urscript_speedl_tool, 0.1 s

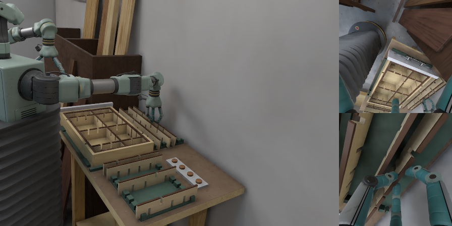R -26 655 1531, 3 100 2, 83 -4 56, 21, tips 0 -3 145, 22 15 147, -22 15 147. L -615 451 1578, 0 100 0, 0 0 100, 142, tips 0 109 127, 95 -55 129, -95 -55 129. Base. Camera 715, 4 37 93, 99 -11 0

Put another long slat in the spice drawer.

speedl(in_tool([0.000, 0.000, 0.000, -0.18, 0.01, -0.01]), a=5) # right
rq_move(218) # right
set_thumb([0.000, 0.000, 0.000]) # right
set_index([0.000, 0.000, 0.000]) # right
set_middle([0.000, 0.000, 0.000]) # right
speedl(in_tool([0.000, 0.000, 0.000, 0.00, 0.00, 0.00]), a=5) # left
rq_move(0) # left
set_thumb([0.000, 0.000, 0.000]) # left
set_index([0.000, 0.000, 0.000]) # left
set_middle([0.000, 0.000, 0.000]) # left
set_base([0.000, 0.000, 0.00])
